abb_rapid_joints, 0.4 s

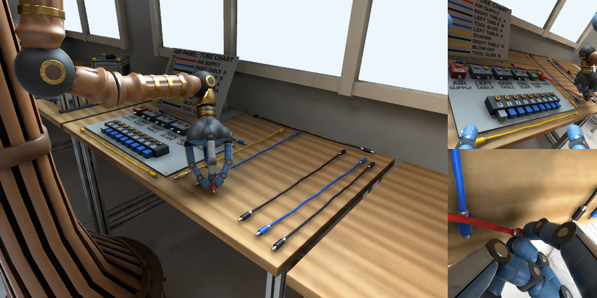R joints -18 -20 20 101 -24 -102 122, 276 -446 39, -34 -49 -80, -46 -66 60, 0, tips 0 33 118, 14 2 180, 0 -2 161, -14 2 180. L joints 13 -56 33 98 126 -90 34, 122 297 244, 84 -55 2, -19 -26 95, 195, tips 0 110 179, 110 0 179, 0 -110 179, -110 0 179. Torso joints 622. Camera -220 -1006 505, 63 64 -44, 72 -70 0
T_ROB_R: MoveAbsJ [-17.9,-20.4,19.8,100.8,-24.0,-101.8,122.1], vmax, fine, tool0;
T_ROB_R: g_MoveTo 0.0;
T_ROB_R: Set_thumb [0.0,33.2,117.8];
T_ROB_R: Set_index [13.7,1.7,180.1];
T_ROB_R: Set_middle [0.0,-2.2,160.7];
T_ROB_R: Set_ring [-14.0,1.6,180.2];
T_ROB_L: MoveAbsJ [13.0,-55.7,33.0,97.8,125.9,-89.8,33.5], vmax, fine, tool0;
T_ROB_L: g_MoveTo 195.4;
T_ROB_L: Set_thumb [0.0,109.7,178.8];
T_ROB_L: Set_index [109.8,0.0,178.8];
T_ROB_L: Set_middle [0.0,-109.8,178.8];
T_ROB_L: Set_ring [-109.8,0.0,178.8];
Set_torso [622.3];

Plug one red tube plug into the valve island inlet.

T_ROB_R: MoveAbsJ [-17.8,-20.5,19.8,101.4,-24.1,-102.4,121.7], vmax, fine, tool0;
T_ROB_R: Set_thumb [0.0,33.6,119.5];
T_ROB_R: Set_index [9.7,1.9,178.1];
T_ROB_R: Set_middle [0.0,-4.4,159.2];
T_ROB_R: Set_ring [-10.0,2.2,178.3];
